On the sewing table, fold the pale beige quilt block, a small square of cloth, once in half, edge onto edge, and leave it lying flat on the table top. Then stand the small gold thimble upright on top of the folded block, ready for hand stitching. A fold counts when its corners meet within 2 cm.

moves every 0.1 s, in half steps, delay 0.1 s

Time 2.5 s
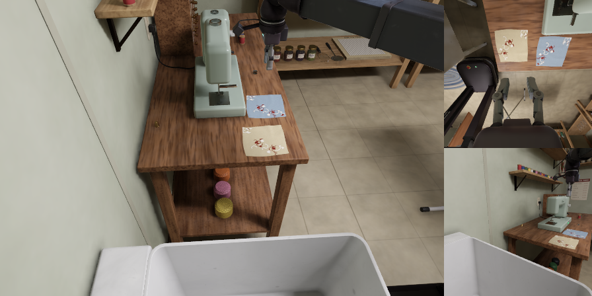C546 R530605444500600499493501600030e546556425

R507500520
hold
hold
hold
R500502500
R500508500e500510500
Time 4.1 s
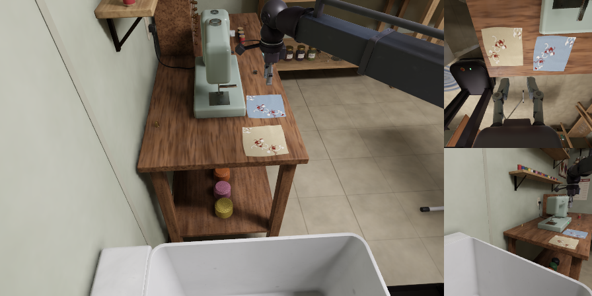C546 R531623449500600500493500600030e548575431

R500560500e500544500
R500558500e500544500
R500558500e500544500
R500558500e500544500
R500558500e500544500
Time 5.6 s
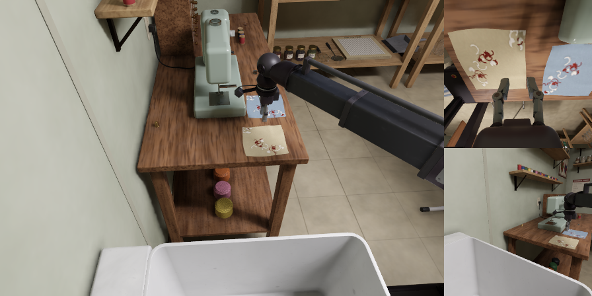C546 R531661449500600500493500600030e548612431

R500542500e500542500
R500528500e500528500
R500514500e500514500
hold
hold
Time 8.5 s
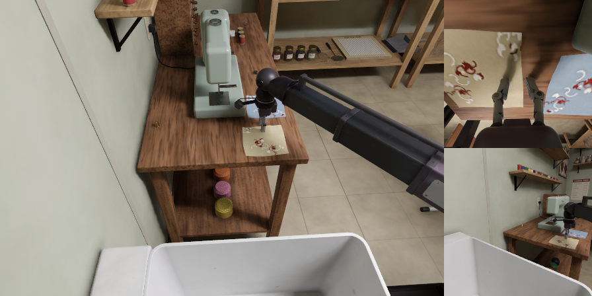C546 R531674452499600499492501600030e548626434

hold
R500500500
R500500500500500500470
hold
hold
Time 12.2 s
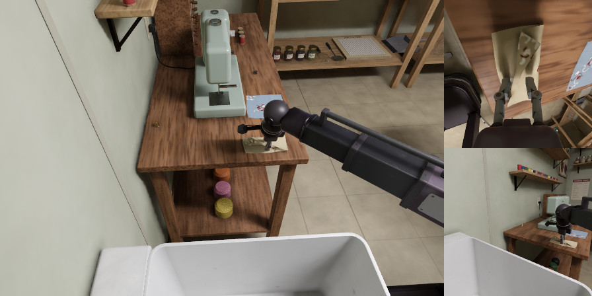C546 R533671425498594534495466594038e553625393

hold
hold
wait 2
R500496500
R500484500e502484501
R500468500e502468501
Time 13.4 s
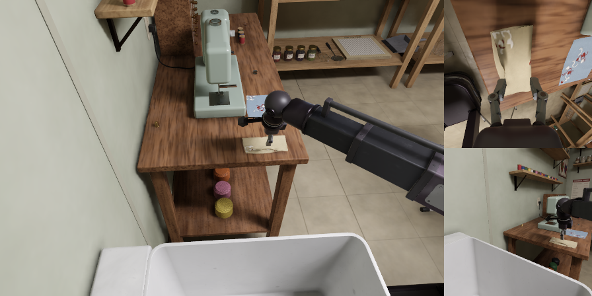C546 R533664425498594534495466594040e553618393

R477502508499502504500
R450502517495504507500
R421504525494506509500
R406502530494508510500
R399502531494508510500
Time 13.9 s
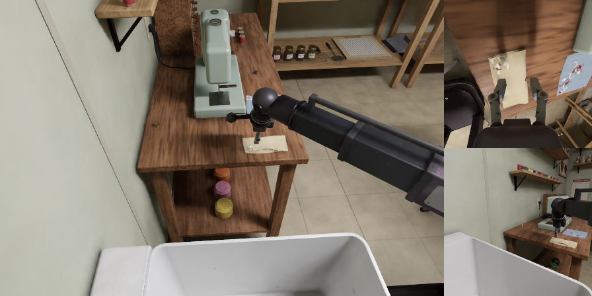C546 R521664429495595531500469595040e545618397

R397502532491508512500
R397502532491508512500
R399502533491508512500
R399502531491508512500
R398500530491508512500
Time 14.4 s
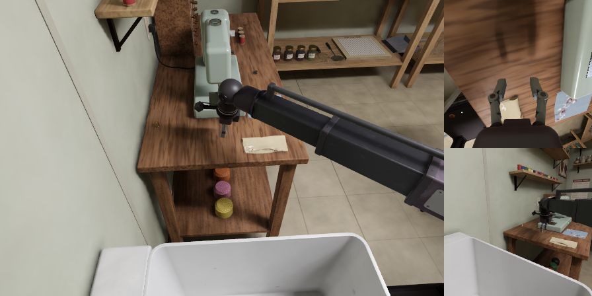C546 R493665437487596524510477597040e521618410

R397500532491508512500
R399500533492508510500
R399500531492508510500
R399498531491508512500
R399498533491508512500
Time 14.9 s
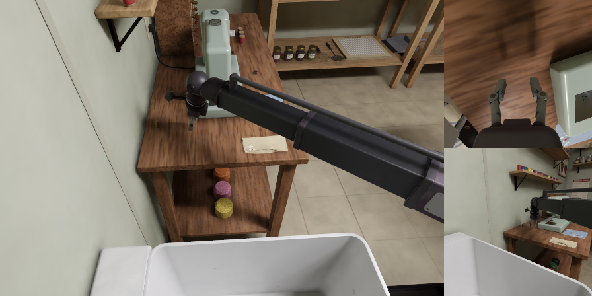C546 R463665447479596517520488597040e493618424

R399498533491508512500
R398498530490508509500
R402498530490508509500
R417498525493506508500
R439498519495504507500
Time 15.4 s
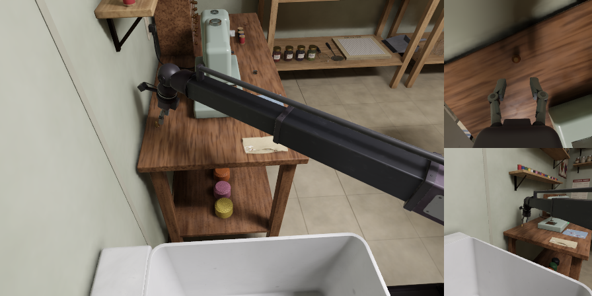C546 R439664454473596511528497596040e475618434

R468498511496502505500
hold
hold
hold
R500502500
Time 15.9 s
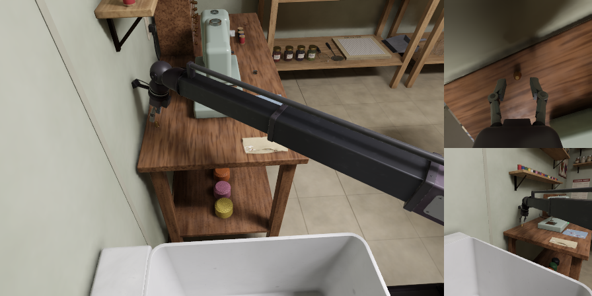C546 R433664456470595509529500596040e468618438

R500510500e499510497
R500524500e499526497
R500538500e499538497
R500540500e499540497
R500528500e499528497
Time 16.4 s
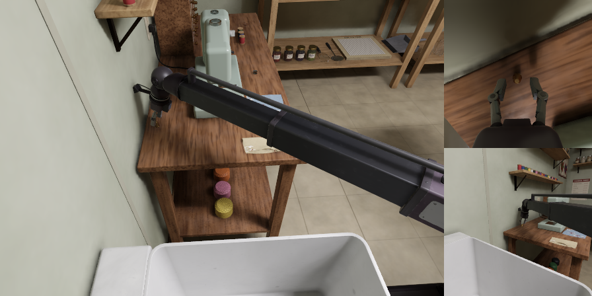C546 R433671456470595509529500596040e468625438

hold
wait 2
R500500500
hold
R500500500500500500473
hold
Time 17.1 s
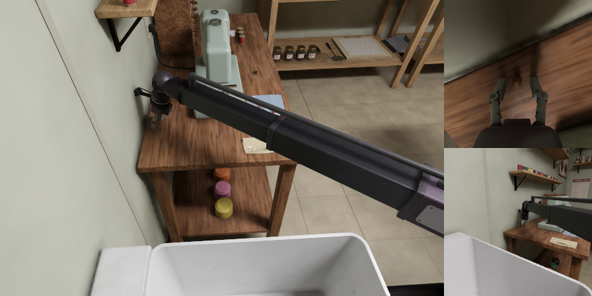C546 R433672456470595509529500596040e468626438

hold
hold
hold
hold
hold
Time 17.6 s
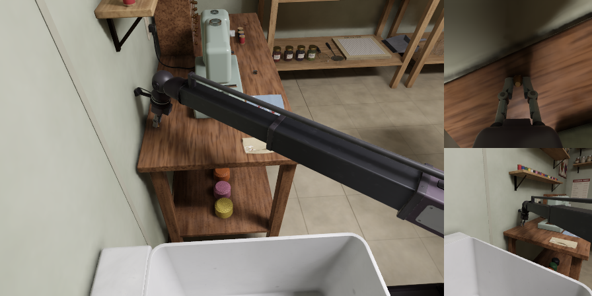C546 R433672456470595509529500596016e468626438

R500500500500500500496
hold
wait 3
R500498500
R500488500e498488499
R500472500e498472499
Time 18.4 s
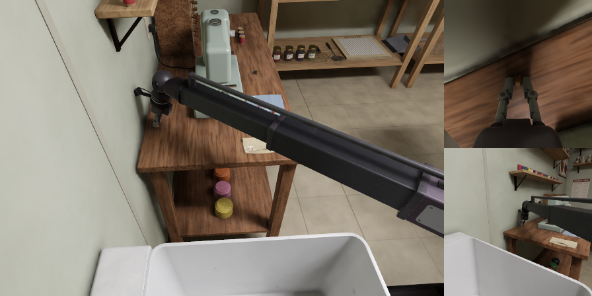C546 R433672456470595509529500596016e468626438

R500462500e498462499
R500464500e500466500
R500480500e500480500
hold
hold
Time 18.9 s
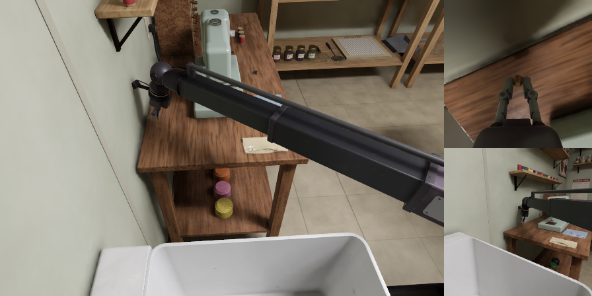C546 R433665456470595509529500596016e468618438

hold
hold
R522500494
R549500485
R578498477
R595498473
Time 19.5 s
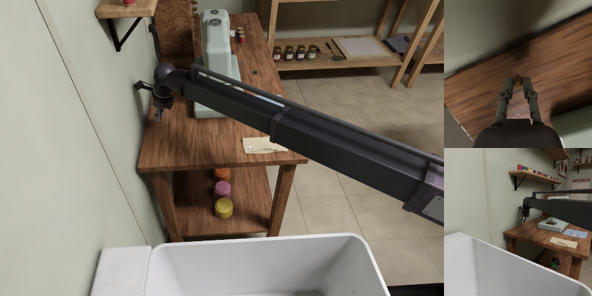C546 R439665454470595509529500596016e477619435

R602500470
R604500470
R602500472
R602500472
R602500470
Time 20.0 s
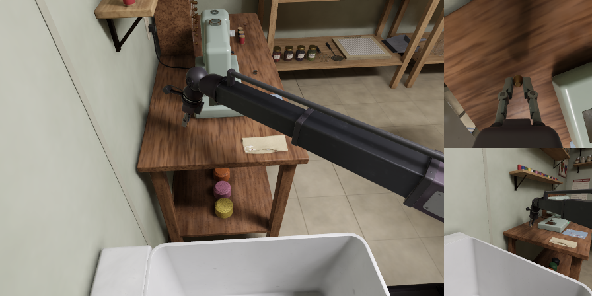C546 R464665447470595509529500596016e499619428

R602500470
R602500470
R602500472
R602500472
R602500472
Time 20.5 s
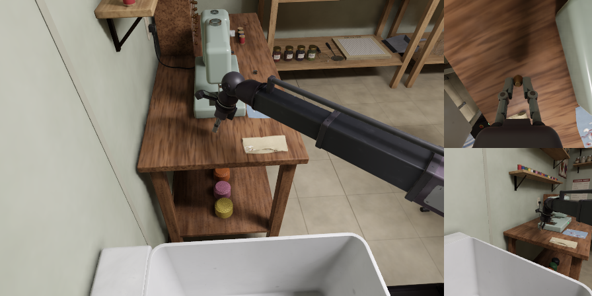C546 R495665439470595509529500596016e531619417

R602500472
R602500472
R601500469
R600500471
R583500475
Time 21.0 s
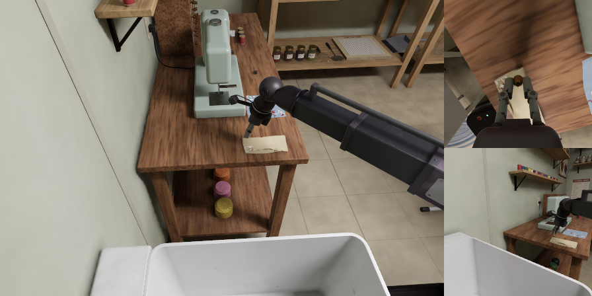C546 R520665432470595509529500596016e552619410

R560500483
R532500491
hold
hold
hold
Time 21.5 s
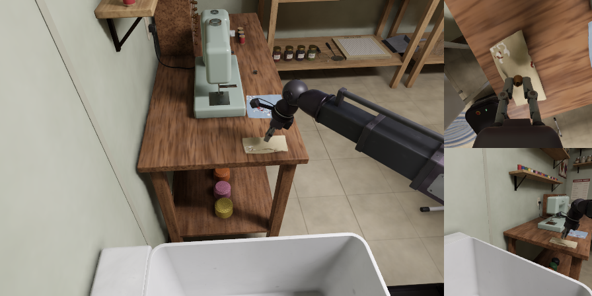C546 R533665428470595509529500596016e565619405

R500500500
R500510500e501510498
R500524500e501526498
R500536500e501536498
R500534500e501534498
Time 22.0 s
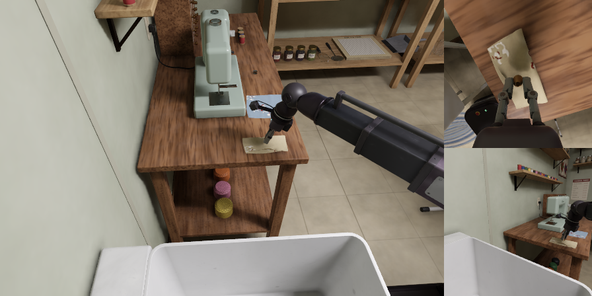C546 R533669428470595509529500596016e565623406

R500520500e501520498
hold
hold
hold
hold
R500500500500500500518
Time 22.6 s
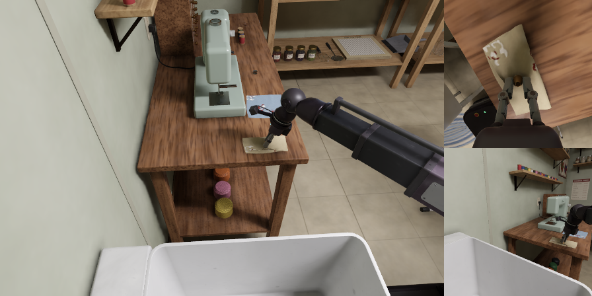C546 R533672428470595509529500596016e565626406

hold
hold
hold
hold
hold
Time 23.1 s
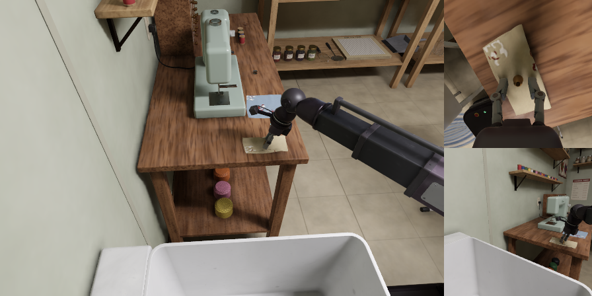C546 R533672428470595509529500596034e565626406

R500498500
R500488500e501488498
R500472500e501472498
R500456500e503460499
R500444500e503454497
R500442500e505454498
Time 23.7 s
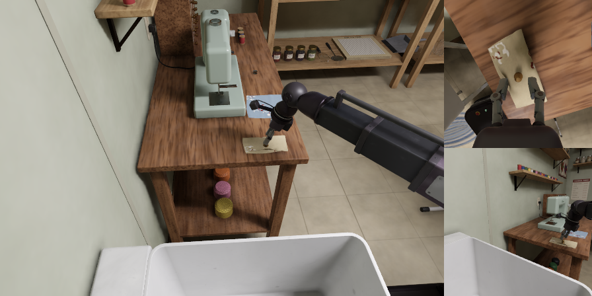C546 R533664428470595509529500596034e565618406

R500442500e503456497
R500444500e501456498
R500450500e498456499
R500464500e496462500
hold
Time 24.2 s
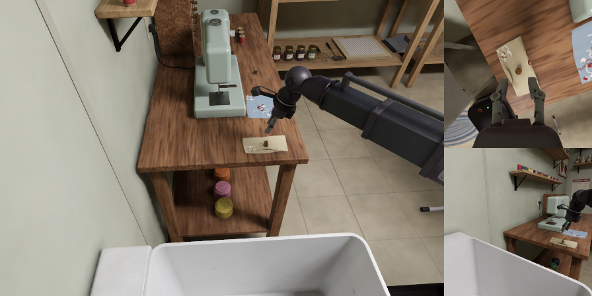C546 R533653428470595509529500596034e565608405

hold
hold
hold
hold
hold
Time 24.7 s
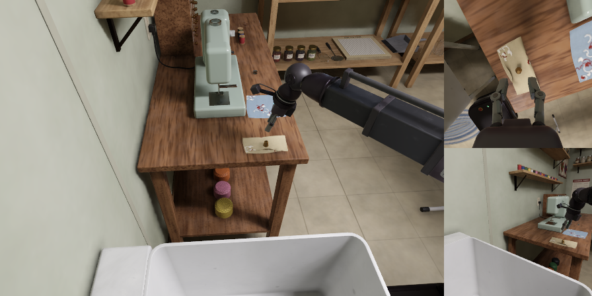C546 R533652428470595509529500596034e565606406

hold
hold
hold
hold
hold
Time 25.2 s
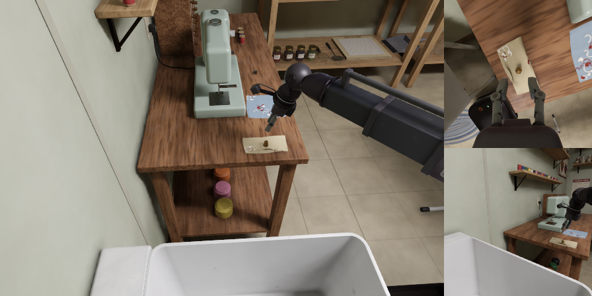C546 R533652428470595509529500596034e565606406

done
